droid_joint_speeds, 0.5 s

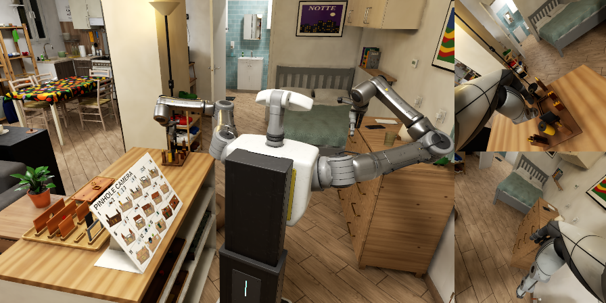R joints 76 71 -30 111 -102 102 -129, 546 -238 327, 0 0 -100, 100 0 0, 104, tips 9 -10 133, 25 112 135, 7 113 135, -11 113 131. L joints 88 39 99 98 -53 -101 -93, 379 713 163, 8 5 -100, -93 -35 -9, 3, tips 16 -37 134, 17 -65 136, 7 -47 78, -11 -43 71. Torso joints 697. Base. Camera -877 -262 808, 81 40 -42, 44 -90 0

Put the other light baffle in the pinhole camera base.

[0.00, 0.00, 0.00, 0.00, 0.00, 0.00, 0.00, 0.00, 0.000, 0.000, 0.000, 0.000, 0.000, 0.000, 0.000, 0.000, 0.000, 0.000, 0.000, 0.000, 0.07, 0.34, -0.06, 0.09, -0.21, 0.04, 0.00, 0.97, 0.000, 0.000, 0.000, 0.000, 0.000, 0.000, 0.000, 0.000, 0.002, 0.000, 0.000, 0.000, 0.000, 0.000, 0.000, 0.000]
